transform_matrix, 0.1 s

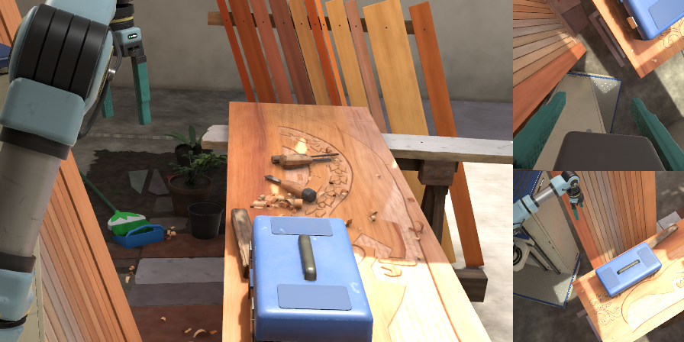R 601 138 528, 5 -11 -99, 7 -99 12, 80. Camera -101 -798 915, 68 62 -38, 69 -72 5
matrix: 0.996 0.071 0.054 0.601 0.077 -0.990 -0.114 0.138 0.045 0.118 -0.992 0.528; gripper: 0.080

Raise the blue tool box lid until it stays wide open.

matrix: 0.984 0.140 0.110 0.627 0.162 -0.961 -0.225 0.132 0.074 0.239 -0.968 0.487
